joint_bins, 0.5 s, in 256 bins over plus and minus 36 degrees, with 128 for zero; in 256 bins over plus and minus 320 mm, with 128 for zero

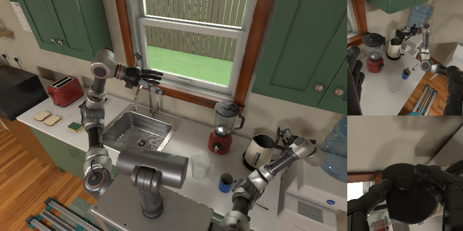R joints 58 0 32 85 23 -96 119, 787 -402 294, 79 42 -44, -25 -43 -87, 39, tips 0 -30 145, 23 22 146, 0 26 146, -23 96 135. L joints 99 46 -29 98 -73 88 -73, 441 183 680, 46 -79 -40, -82 -56 16, 126, tips 0 76 145, 23 -74 147, 0 -74 147, -23 -74 147. Torso joints 802. Base. Camera -165 -188 1128, 67 34 -66, 44 -90 -1

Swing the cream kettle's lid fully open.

128 129 128 128 128 128 128 70 128 128 128 128 128 128 128 128 128 128 130 127 128 128 128 128 128 128 128 255 128 128 128 128 128 128 128 128 128 128 128 128 128 128 128 128
